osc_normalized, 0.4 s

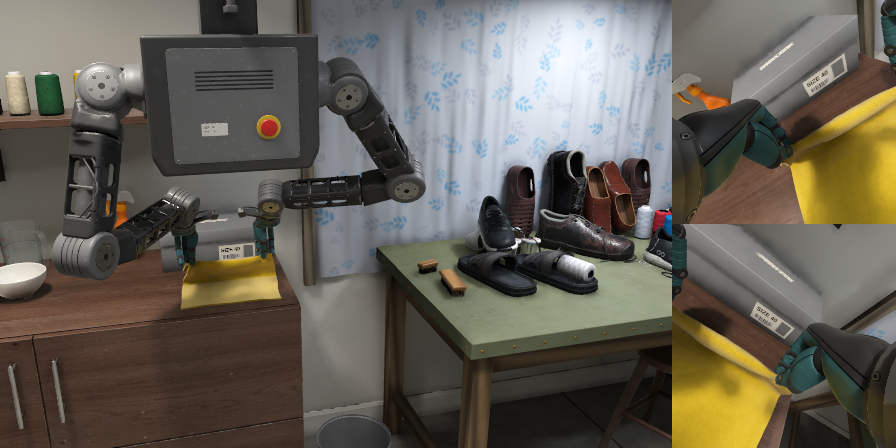R 362 -95 137, 0 0 -100, 100 3 0, 0, tips 15 39 124, 21 52 126, 4 51 126, -13 47 121. L 355 106 137, 0 -1 -100, -100 -4 0, 0, tips 18 -44 122, 21 -58 126, 4 -51 123, -12 -50 122. Base. Camera -1293 112 749, 92 -24 -30, -25 -97 -1

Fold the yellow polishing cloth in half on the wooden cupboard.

[-0.358, -0.011, -0.030, 0.003, -0.003, 0.000, 1.00, 0.000, 0.000, 0.000, 0.000, 0.000, 0.000, 0.000, 0.000, 0.000, 0.000, 0.000, 0.000, -0.356, -0.011, -0.032, 0.000, 0.000, 0.000, 1.00, 0.000, 0.000, 0.000, 0.000, 0.000, 0.000, 0.000, 0.000, 0.000, 0.000, 0.000, 0.000, 0.000, 0.000, 0.000]
